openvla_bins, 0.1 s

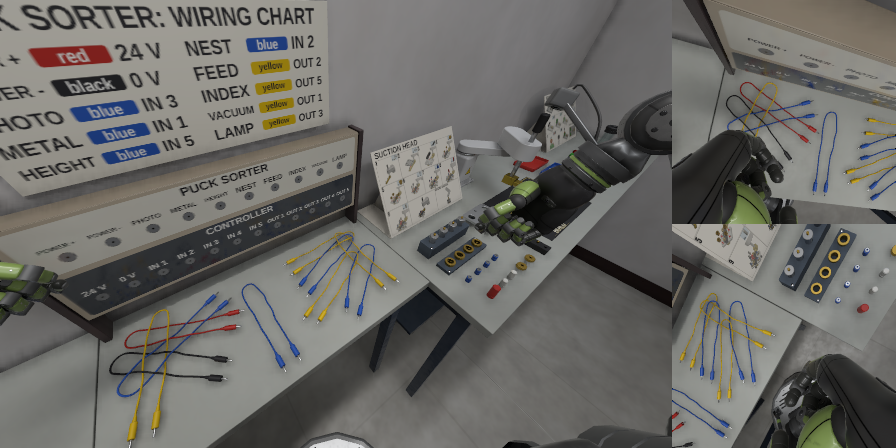R 235 5 396, -85 50 17, 36 31 88, 13, tips 17 27 107, 17 67 108, 6 43 74, -10 40 66, -21 39 60. L -356 79 310, 86 28 41, 50 -43 -75, 13, tips 17 -27 107, 17 -67 108, 6 -43 74, -10 -40 66, -22 -39 60. Base. Head -11 41. Camera 596, 0 -75 -66

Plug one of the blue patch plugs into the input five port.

128 128 128 128 128 128 35 128 128 128 128 128 128 128 128 128 128 128 128 128 128 128 128 128 128 128 128 128 35 128 128 128 128 128 128 128 128 128 128 128 128 128 128 128 132 127 127 128 128
